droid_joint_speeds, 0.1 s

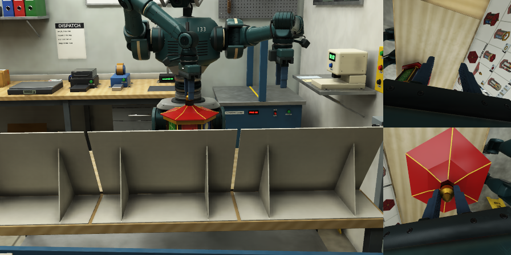R joints 129 1 -133 94 -45 56 132, 432 2 272, 0 0 -100, -94 -34 0, 27. L joints 105 41 -98 64 -81 96 -64, 570 318 341, -1 0 -100, 100 4 -1, 51. Torso joints 499. Base. Camera 2002 -12 597, -96 1 -28, 2 100 -1

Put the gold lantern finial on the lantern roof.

[-0.01, 0.01, -0.01, 0.00, -0.01, -0.01, -0.02, 1.00, 0.00, -0.01, 0.00, -0.01, 0.00, 0.00, 0.00, 0.54, 0.000, 0.000, 0.000, 0.00]
